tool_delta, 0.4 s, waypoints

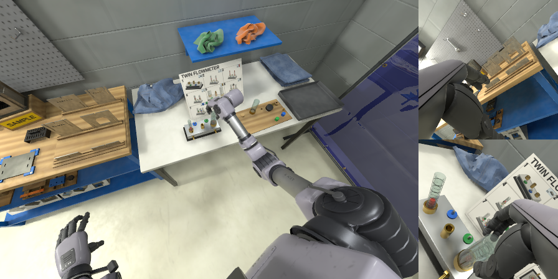R 26 660 515, 1 100 1, -69 1 72, 43, tips 15 18 124, 23 76 125, 5 76 125, -11 40 66, -27 38 60. L -422 598 -54, -35 88 33, 49 47 -73, 96, tips 15 12 123, 26 -105 124, 5 -106 125, -16 -106 122, -40 -102 103. Base. Head -39 62. Camera 1614, 0 88 47, 100 0 0

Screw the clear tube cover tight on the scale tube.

R499501499499501403496t500503500i500497500m500497500r500500499l500500500 L500500500500500500500 B500500500
